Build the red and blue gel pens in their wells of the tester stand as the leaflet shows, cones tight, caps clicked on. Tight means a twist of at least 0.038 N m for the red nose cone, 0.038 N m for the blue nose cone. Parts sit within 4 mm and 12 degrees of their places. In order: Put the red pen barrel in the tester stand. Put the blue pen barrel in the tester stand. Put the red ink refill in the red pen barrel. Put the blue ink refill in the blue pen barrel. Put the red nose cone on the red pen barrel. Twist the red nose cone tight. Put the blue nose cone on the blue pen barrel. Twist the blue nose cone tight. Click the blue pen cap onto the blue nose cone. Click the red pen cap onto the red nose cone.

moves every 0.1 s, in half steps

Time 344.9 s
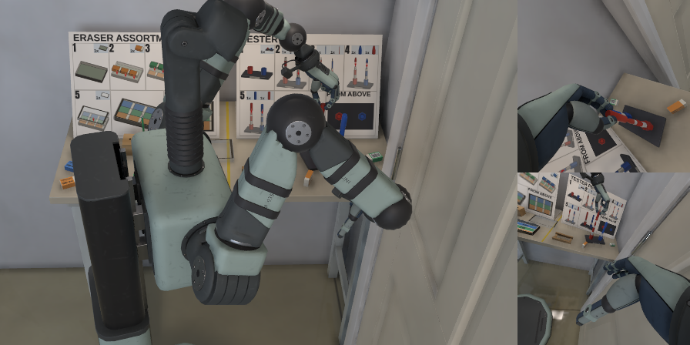C542 R554733479460591514540504592080t513490603i518589604m503589605r489590602e518647445 L551741593500600499402500520008t513471604i520450605m506452605r492465548e497656556

hold
L497510500500500494500
L497522500499500490500
L497532500499500493500
L499534499
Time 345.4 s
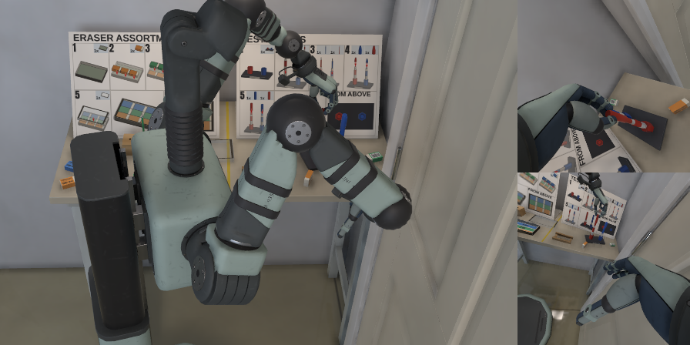C542 R554733479460591514540504591080t513490603i518589604m503589605r489590602e518647445 L551746593504600499402505520008t513471604i520450605m506452605r492465548e497657559

L497532497
L499526499
L499520499
L499514499
hold
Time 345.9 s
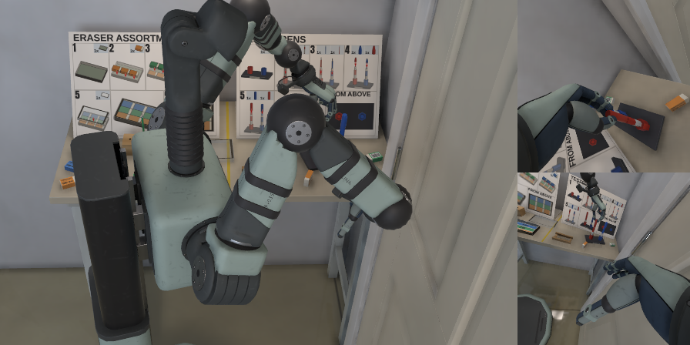C542 R554733479460591514540504591080t513490603i518589604m503589605r489590602e518647445 L551753593504600499402504520008t513471604i520450605m506452605r492465548e499661561

hold
hold
L499500499
Lt500489497i499506498m499506498r500499500
L499502499t501484494i499508497m499508496
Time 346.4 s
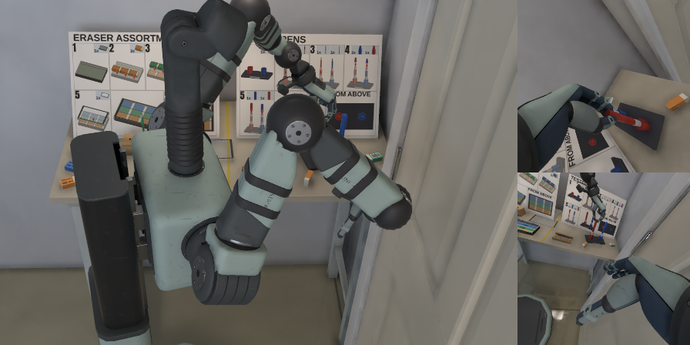C542 R554733479460591514540504592080t513490603i518589604m503589605r489590602e518647445 L551753593504600499402505520007t513470604i520451605m505452605r492465548e500661561

Lr500499499
L499506499i499508497m500509496
L499510499
L497510497
L497512497
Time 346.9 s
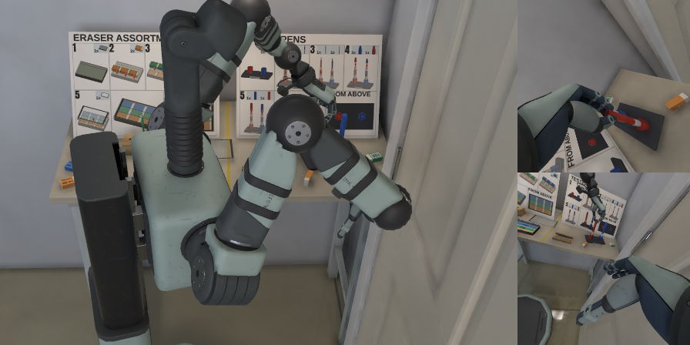C542 R554733479460591514540504592080t513490603i518589604m503589605r489590602e518647445 L551754593505600499402505520006t514470604i521451605m506452605r492464547e500661562

hold
L497512500
hold
hold
L496506499
L496502499
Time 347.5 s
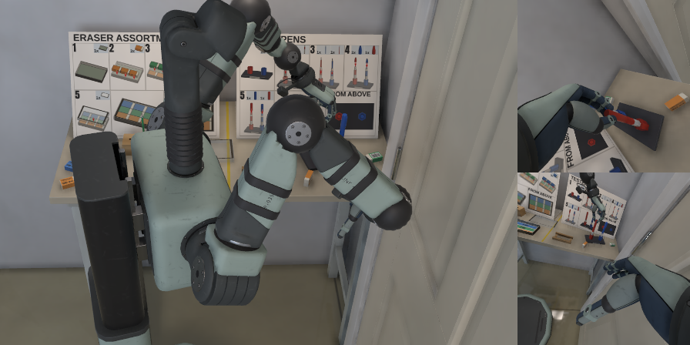C542 R554733479460591514540504592080t513490603i518589604m503589605r489590602e518647445 L551754593505600499402505520006t514470604i521451605m506452605r492464547e500662562

L497496500
L497492497
L497492497
L497490497
hold
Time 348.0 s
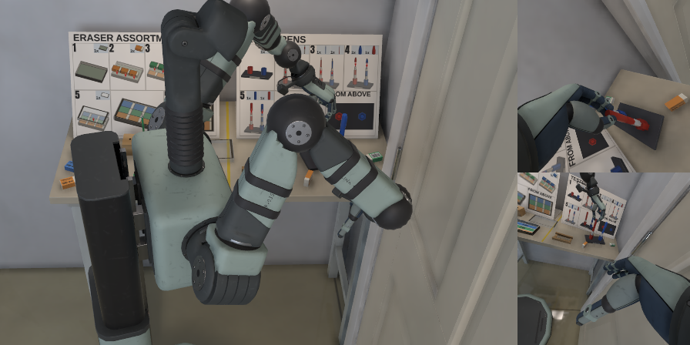C542 R554733479460591514540504592080t513490603i518589604m503589605r489590602e518647445 L551752593504600499402504520006t514470604i521451605m506452605r492464547e499661561

hold
hold
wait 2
L499498496
hold
hold
